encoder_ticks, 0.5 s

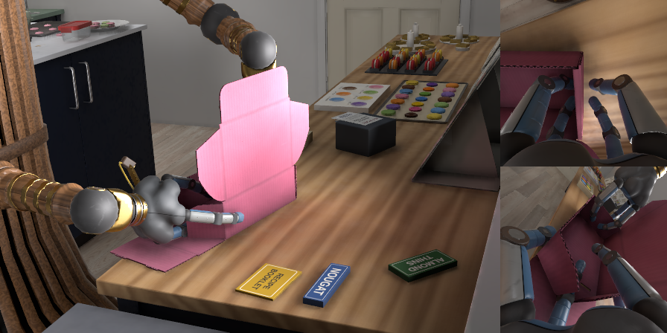R joints 69 4 -51 91 74 -94 2, 592 -152 839, 23 91 -34, 97 -24 1, 155, tips 0 -79 178, 32 5 189, 1 95 179, -14 7 184. L joints 35 52 -89 95 52 -90 -2, 652 63 841, 4 -6 -100, -50 87 -7, 38, tips 0 28 179, 30 -2 179, 2 -29 179, -28 0 179. Torso joints 418. Base. Camera 1238 -1339 1411, -38 86 -34, 92 39 -5
2830,2097,1464,3082,2888,976,2066,155,0,-79,178,32,5,189,1,95,179,-14,7,184,2450,2644,1032,3129,2641,1028,2025,38,0,28,179,30,-2,179,2,-29,179,-28,0,179,418,0,0,2048

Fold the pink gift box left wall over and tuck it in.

2829,2102,1466,3053,2913,981,2049,140,0,-65,178,32,5,189,0,86,181,-32,4,189,2448,2644,1034,3127,2641,1025,2026,33,0,28,179,22,2,177,-3,-25,177,-28,0,179,417,0,0,2048
